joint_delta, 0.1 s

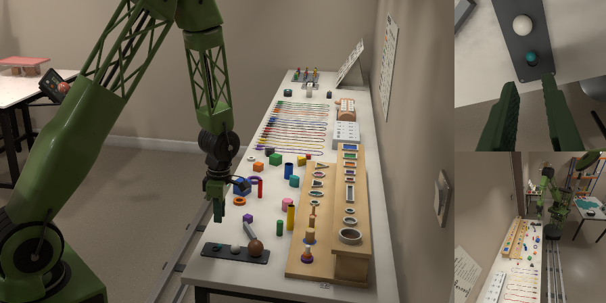R joints 3 33 139 1 9 48, 584 -23 110, 0 0 -100, -79 -62 0, 25. Torso joints 623. Base. Camera -154 -983 826, 58 72 -38, 78 -63 0

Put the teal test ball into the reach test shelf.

R500496499500506500500 T475 B500500500
